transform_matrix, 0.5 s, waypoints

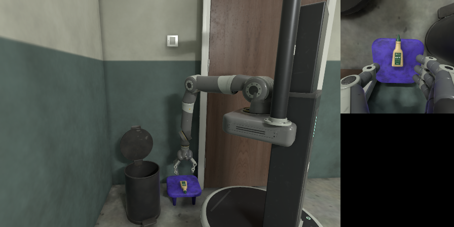R 563 -101 280, 0 0 -100, 72 69 0, 92, tips 0 -58 175, 30 57 178, 0 57 178, -30 57 178. Camera -213 917 989, 66 -73 -21, -74 -67 0
matrix: -0.692 0.721 0.000 0.563 0.721 0.692 -0.001 -0.101 0.000 -0.001 -1.000 0.280; gripper: 0.092; thumb: 0.000 -0.058 0.175; index: 0.030 0.057 0.178; middle: 0.000 0.057 0.178; ring: -0.030 0.057 0.178

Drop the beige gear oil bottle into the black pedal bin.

matrix: -0.704 0.710 0.000 0.579 0.710 0.704 0.005 -0.113 0.004 0.004 -1.000 0.189; thumb: 0.000 -0.059 0.175
